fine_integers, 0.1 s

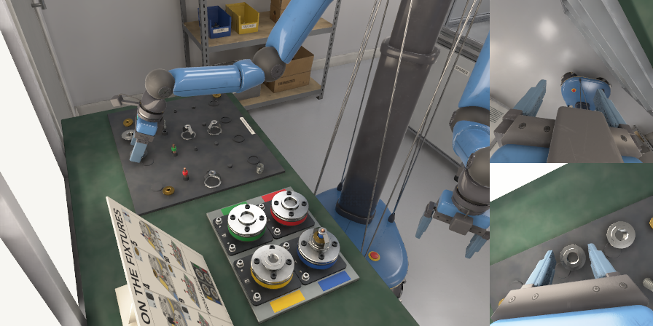R 581 -572 37, 27 -32 -91, -76 -65 0, 63. L 477 240 46, 0 0 -100, 0 -100 0, 94. Base. Camera 1133 81 704, -66 -36 -66, -49 87 2
58147,-57182,3727,26390,-12132,5825,6284,47674,24019,4633,-31414,-1,10,9400,0,0,0

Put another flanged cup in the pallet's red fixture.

58158,-57183,3345,26326,-12095,5901,2284,47668,24045,4628,-31416,-1,5,9400,1,0,0
